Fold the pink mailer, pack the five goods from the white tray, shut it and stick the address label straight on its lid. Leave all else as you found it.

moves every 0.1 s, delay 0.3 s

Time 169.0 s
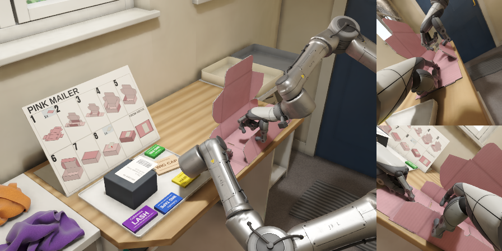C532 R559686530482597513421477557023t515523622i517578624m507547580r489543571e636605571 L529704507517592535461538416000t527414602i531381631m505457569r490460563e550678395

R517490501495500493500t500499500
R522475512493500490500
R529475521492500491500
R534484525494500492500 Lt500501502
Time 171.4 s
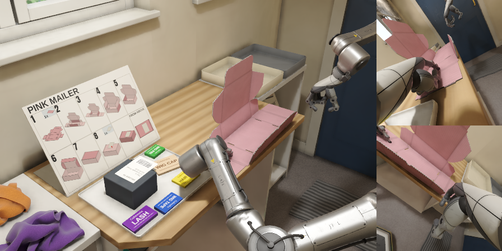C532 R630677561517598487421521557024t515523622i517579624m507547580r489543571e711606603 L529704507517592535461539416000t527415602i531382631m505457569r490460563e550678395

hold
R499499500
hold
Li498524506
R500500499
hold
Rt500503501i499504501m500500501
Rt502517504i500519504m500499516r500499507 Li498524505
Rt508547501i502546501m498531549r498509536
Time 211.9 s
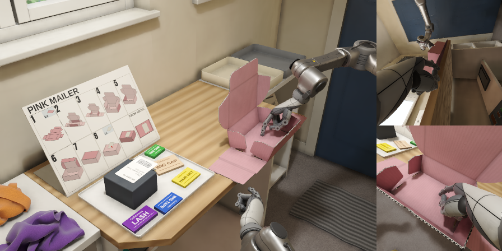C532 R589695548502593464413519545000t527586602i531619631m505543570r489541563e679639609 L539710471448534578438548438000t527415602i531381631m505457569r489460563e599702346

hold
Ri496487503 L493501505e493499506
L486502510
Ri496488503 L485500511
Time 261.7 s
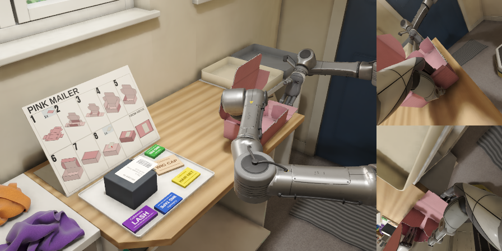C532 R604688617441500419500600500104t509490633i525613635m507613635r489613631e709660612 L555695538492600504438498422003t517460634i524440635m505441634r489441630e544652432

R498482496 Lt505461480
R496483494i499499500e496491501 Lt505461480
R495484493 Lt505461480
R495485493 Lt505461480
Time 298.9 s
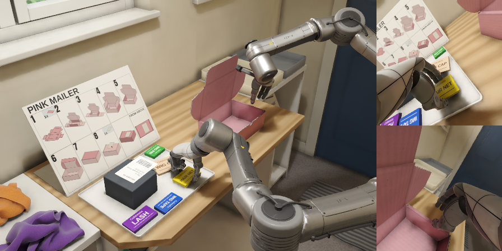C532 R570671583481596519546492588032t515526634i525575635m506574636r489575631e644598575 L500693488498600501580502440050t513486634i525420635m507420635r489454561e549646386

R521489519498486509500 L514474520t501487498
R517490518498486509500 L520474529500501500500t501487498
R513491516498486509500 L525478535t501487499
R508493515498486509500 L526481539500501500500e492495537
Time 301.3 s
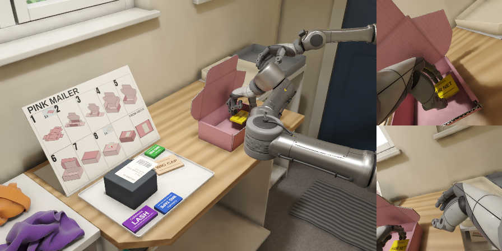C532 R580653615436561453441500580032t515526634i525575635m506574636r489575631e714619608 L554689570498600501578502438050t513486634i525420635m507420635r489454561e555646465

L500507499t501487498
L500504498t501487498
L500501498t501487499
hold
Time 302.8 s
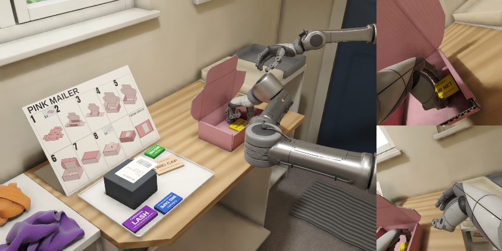C532 R580654615436561453441500580032t515526634i525575635m506574636r489575631e713619608 L553695570498600501578502438050t513486634i525420635m507420635r489454561e555650465

L502498500m500499500
Li500499500
L501493499t500501500i500499500m500499499
L501486498i500498500m500498500
L501476496t499505500i500494500m500494500r500500501
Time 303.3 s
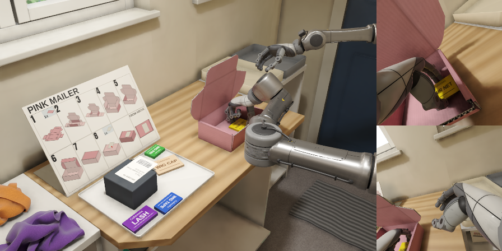C532 R580654615436561453441500580032t515526634i525575635m506574636r489575631e713619608 L553695571498600501579502438053t512487634i526418635m507418636r489454561e555650465

L501467494i500491500m500491500r500502505
L499462488t500502500r500501506
L496463479t500499500r500501506
L489470470r500501505
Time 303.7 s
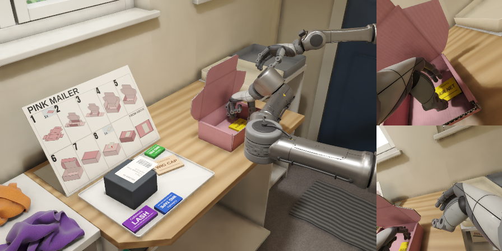C532 R580654615436561453441500580032t515526634i525575635m506574636r489575631e713619608 L554686570498600501578502438063t512491634i526412636m507412635r489455563e554645465

L480480463r500501504e486489467
L473490459t500499500
L470496459
L469499459
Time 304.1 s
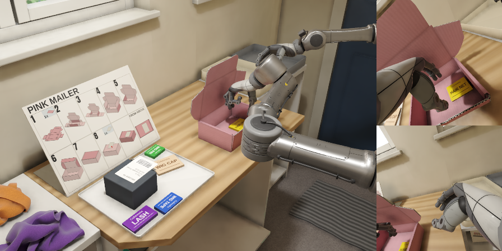C532 R580654615436561453441500580032t515526634i525575635m506574636r489575631e713619608 L549674558497600502578503438066t512491634i526408635m507409635r489456570e550639454

L469499459
L469499460e493499462
L468499462
L467499464500502500500
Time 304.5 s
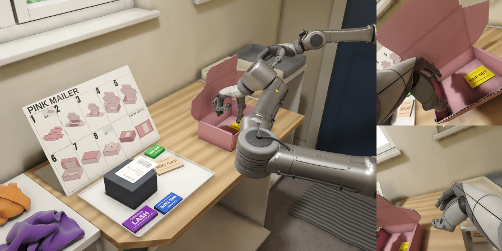C532 R580654615436561453441500580032t515526634i525575635m506574636r489575631e714619608 L536673541498600502578503438065t512490634i526408635m507409635r489456571e544640436

L466501465500503500500
L464504468500505500500
L462506470500507500500e500502471
L460509472500509500500
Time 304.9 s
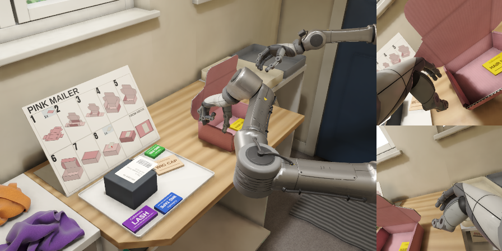C532 R580654615436561453441500580032t515526634i525575635m506574636r489575631e714620608 L520673523498600501576503435065t512490634i526408635m507409635r489456571e543640419

L459510474500511500500
L458514476500511500500
L458514479500510500500
L463516483500509500500
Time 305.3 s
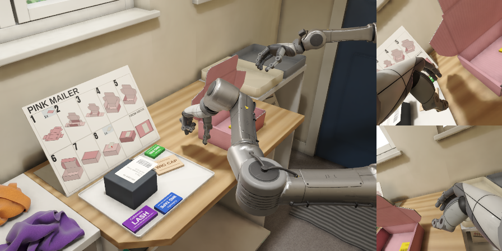C532 R580654614436561453441500580032t515526634i525575635m506574636r489575631e713618608 L505677513498600501567502426065t512490634i526408635m507409635r489456571e544641408

L469516488501507501500
L477514492501505501500
L485510495500503501500
L492506497500502501500
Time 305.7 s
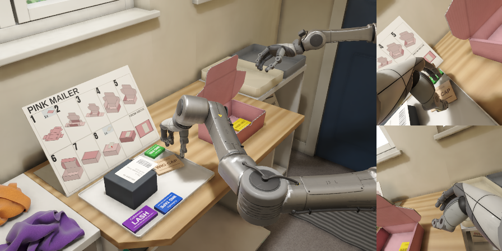C532 R580654614436561453441500581032t515526634i525575635m506574636r489575631e713618608 L488684506499600502557502418065t512490634i526408635m507409635r489456571e544645406

hold
hold
hold
hold
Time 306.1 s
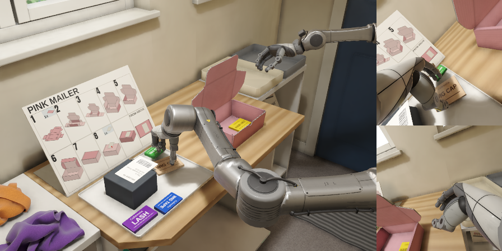C532 R580654614436561453441500580032t515526634i525575635m506574636r489575631e714618608 L484687505498600502553502416065t512490634i526408635m507409635r489456571e544646407

hold
L500499499
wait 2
L501499499m500499500
L501500499t499504500i500496500m500496500
L502502500t499507500i500492500m500492500
L502504501t499507500m500493500
L502505501i500496500
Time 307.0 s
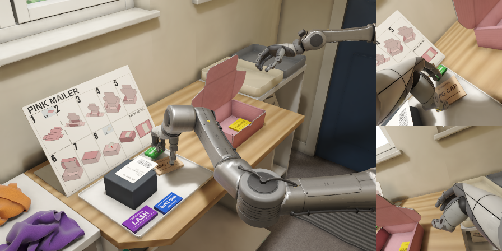C532 R580654614436561453441500580032t515526634i525575635m506574636r489575631e714618608 L484687505498600502554502416067t512491634i526407635m507407635r489456571e544646407

L502505500
L503505500
L503505500
L502505500
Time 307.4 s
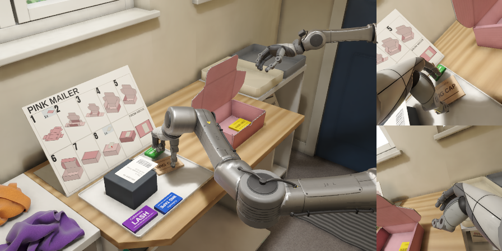C532 R580654614436561453441500580032t515526634i525575635m506574636r489575631e714618608 L484689505498600502554502416081t511497634i526400636m507400635r489456571e544648407

L501505499
L501505499
L501504499
L501503499
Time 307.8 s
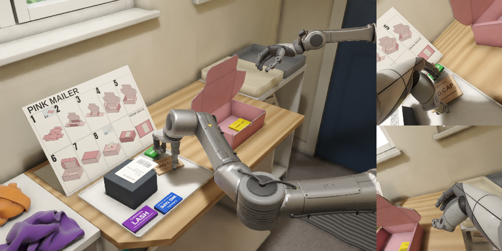C532 R580654614436561453441500580032t515526634i525575635m506574636r489575631e714618608 L485692506498600502554502416081t511498634i526400636m507400635r489456571e544649407

L501502499
L501502499
L501502499
L501503498
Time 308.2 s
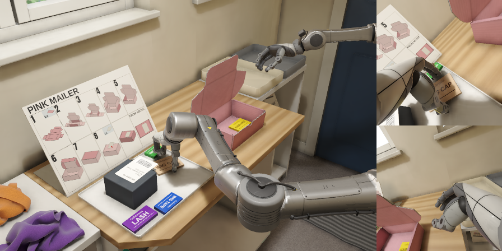C532 R580654614436561453441500580032t515526634i525575635m506574636r489575631e714618608 L485694505498600502554502416081t511498634i526400636m507400635r489456571e544650407

L500503498
L500503499
L501499499
hold
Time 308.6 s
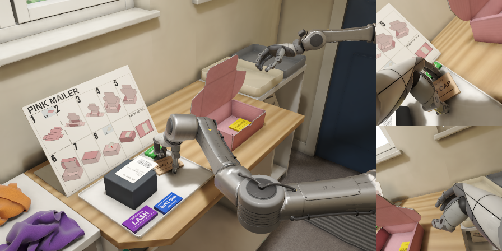C532 R580654614436561453441500580032t515526634i525575635m506574636r489575631e714618608 L485695505498600502554502416081t511498634i526400636m507400635r489456571e544651406

hold
hold
hold
hold
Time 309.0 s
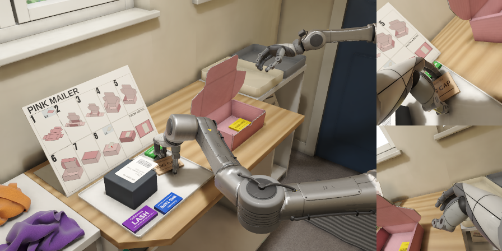C532 R580654614436561453441500580032t515526634i525575635m506574636r489575631e713618608 L485695505498600502554502416081t511498634i526400636m507400635r489456571e544651406

Lt500499500i500502500m500502500
Lt501496500i500504500m500505500
Li500504500
Lt501496500i500504500m500505500
Lt501496500i500504500m500505500
Lt501496500i500505500m500505500
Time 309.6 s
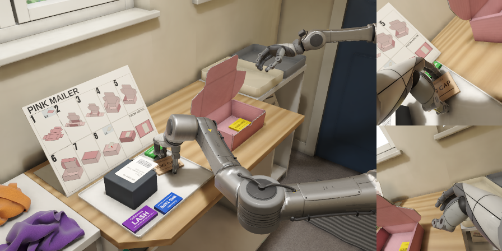C532 R580654614436561453441500580032t515526634i525575635m506574636r489575631e713618608 L485695505498600502554502416075t511495634i526404636m507405635r489456571e544651406

Lt501496500i500505500m500505500
Lt500501500i500505500m499500500
Lt500498500i500501500m500501500
L500500499t500492500i500501500m500503499r500500499
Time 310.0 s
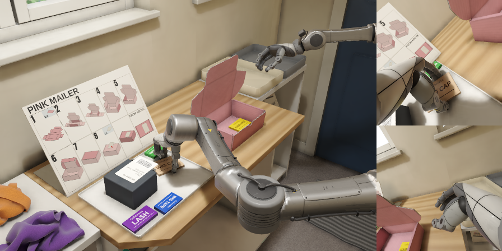C532 R580654614436561453441500580032t515526634i525575635m506574636r489575631e713618608 L485695505498600502554502416067t511493634i526409636m507409635r489456571e544651406

Lt501487500i500503500m500505499r500500497
L501501499t501486500i499504500m500505499
L501501500t501487500i499506500m500506500r500500497
Lt501487499m500507499r500500497
Lt501487499r500500497
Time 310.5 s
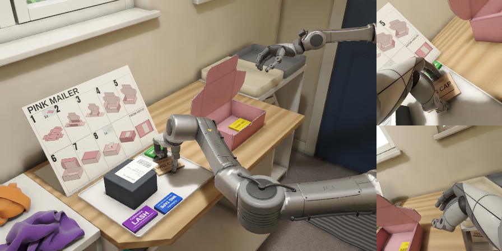C532 R580654614436561453441500580032t515526634i525575635m506574636r489575631e713618608 L485695505498600502554502416066t512492634i526410636m507410635r489456568e544651406

L501500499t501487499m500506499r500500497
Lt501487500r500499497
Lt500487500r500499497
Lt500487500
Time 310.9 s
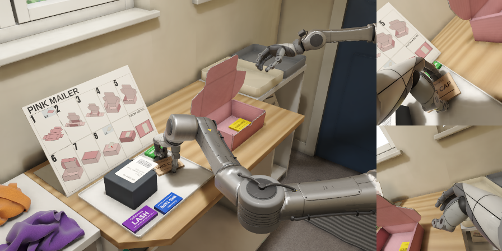C532 R580654614436561453441500580032t515526634i525575635m506574636r489575631e713618608 L485695505498600501554502416065t512492634i525410636m507411635r489456565e544651406

Lt500487499r500499498
Lt500487499
Lt500487499r499499499
Lt500487499r499499499
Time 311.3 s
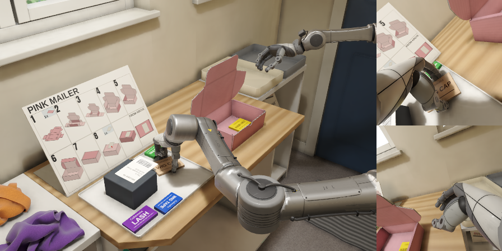C532 R580654614436561453441500580032t515526634i525575635m506574636r489575631e713618608 L485695505498600502554502416065t512492634i525410636m507410635r489454561e544651406

L501498499t500487499
L501496499t500487500
L501493499t500487500
L501491499t500487500
L501489499t500487499
L504485499500499500500t500487499
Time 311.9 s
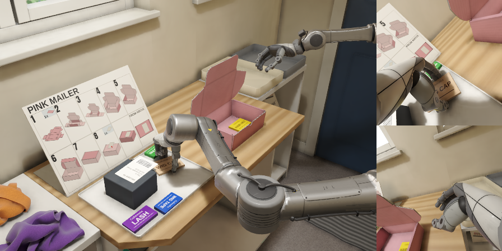C532 R579654614436561453441500580032t515526634i525575635m506574636r489575631e713618608 L485694505498600502554502416065t512491634i525410636m507410635r488454560e544650406

L508480500500498500500t500487499
L515475502500497500500t500488499
L522473503500495500500t500488499
L531474506500492500500t500488499
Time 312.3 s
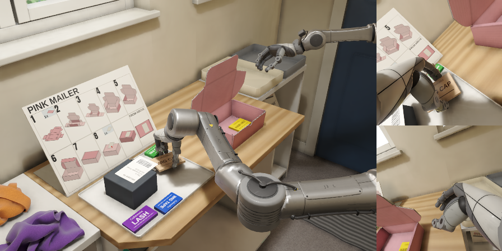C532 R579654614436561453441500580032t515526634i525575635m506574636r489575631e714618608 L487688505498600502555503416065t512491634i525410636m507410635r488454560e544647405

L537478509500490500500t500488500
L540483515500489499500t500488500i500505499
L540486520500489499500t500487500
L538488524499490499500t500487500e498491525
